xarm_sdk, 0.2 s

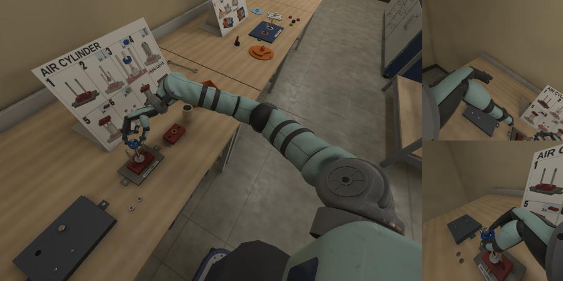R 574 -163 129, -39 74 -55, 88 47 1, 16, tips 13 19 104, 12 58 105, 5 37 56. L 481 153 353, 52 -74 -43, -70 -66 28, 81, tips 13 10 103, 18 -89 104, 3 -89 105. Base. Camera 255 17 596, 24 -54 -81, -85 -52 10
right.set_servo_cartesian([574.0, -162.6, 129.0, 179.1, -56.7, 118.7])
right.set_gripper_position(166)
right.move_thumb(13.0, 19.4, 104.5)
right.move_index(12.3, 58.2, 105.3)
right.move_middle(5.5, 37.4, 55.8)
left.set_servo_cartesian([481.1, 153.1, 353.1, 147.3, -59.4, -17.9])
left.set_gripper_position(850)
left.move_thumb(12.7, 10.3, 103.3)
left.move_index(17.8, -89.0, 104.3)
left.move_middle(3.4, -89.5, 105.3)
base.move(0.0, 0.0, 0.0)

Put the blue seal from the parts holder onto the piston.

right.set_servo_cartesian([574.1, -161.9, 92.4, 179.1, -56.6, 118.5])
right.set_gripper_position(9)
right.move_thumb(13.8, 23.9, 104.1)
right.move_index(12.9, 52.6, 104.3)
right.move_middle(5.5, 37.5, 55.0)
left.set_servo_cartesian([481.3, 153.0, 353.0, 147.3, -59.4, -17.9])
base.move(0.1, -0.1, 0.0)
